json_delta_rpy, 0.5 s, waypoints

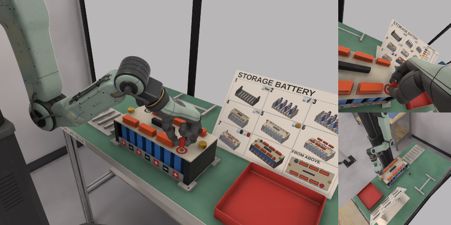R 264 -353 1005, 4 -3 -100, 83 -56 5, 9, tips 20 44 147, 31 72 149, 7 72 149, -13 52 67. Base. Camera -206 -645 1414, 71 51 -49, 59 -81 2

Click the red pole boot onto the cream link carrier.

{"arm": {"position": {"x": 1.2, "y": 1.7, "z": -9.7}, "rotation": {"roll": 0.0, "pitch": 0.1, "yaw": -0.1}, "grip": 0.00, "thumb": {"thumb_x": 0.0, "thumb_y": 23.0, "thumb_z": -9.0}, "index": {"index_x": -3.0, "index_y": -15.0, "index_z": -5.0}, "middle": {"middle_x": -0.2, "middle_y": -13.2, "middle_z": -5.9}, "ring": {"ring_x": 0.0, "ring_y": 0.0, "ring_z": -0.1}}, "base": {"forward": 0.4, "left": 0.0, "turn_left": 0.0}}
